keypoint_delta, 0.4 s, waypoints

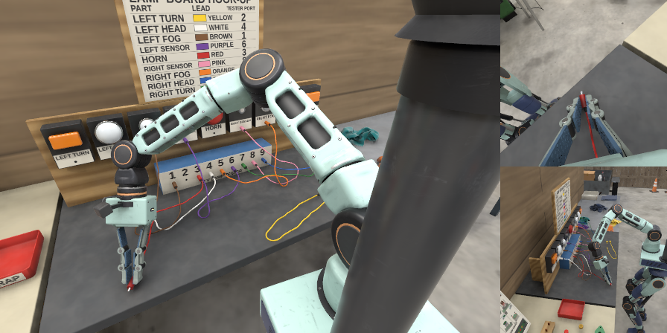R -284 521 379, -2 86 -50, -100 0 3, 12. Base. Camera 558, -1 52 86, 100 1 0

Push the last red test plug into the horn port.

R531414525458501501485500509 B500500500
